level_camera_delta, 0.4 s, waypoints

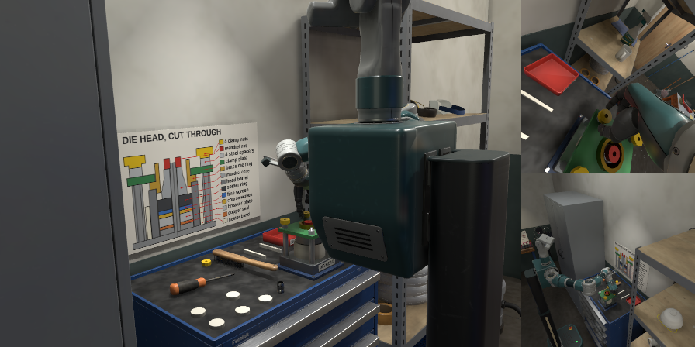R 132 342 1293, 0 100 0, 66 0 75, 20, tips 14 23 124, 15 71 125, 7 45 64, -10 43 57, -22 41 52. Base. Camera 496, -1 16 99, 100 4 0

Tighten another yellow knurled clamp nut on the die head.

R500500500500407500504t501498500i500503500m500498510r500498506l500499505 B500500500
